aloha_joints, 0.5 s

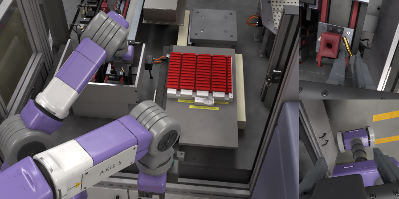R joints -42 25 0 94 -15 76 48, 360 50 332, 0 0 -100, 0 -100 0, 94. L joints 39 44 -56 86 45 42 165, 163 691 52, 0 16 -99, 100 0 0, 19. Torso joints 381. Camera 414 -340 1061, -10 66 -74, 99 12 -2
[0.687, 0.761, -0.971, 1.507, 0.792, 0.727, 2.875, 0.20, -0.731, 0.430, 0.007, 1.638, -0.268, 1.323, 0.837, 1.00, 0.381]

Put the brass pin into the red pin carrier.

[0.702, 0.777, -0.958, 1.499, 0.805, 0.717, 2.868, 0.20, -0.731, 0.430, 0.007, 1.638, -0.268, 1.323, 0.837, 1.00, 0.381]
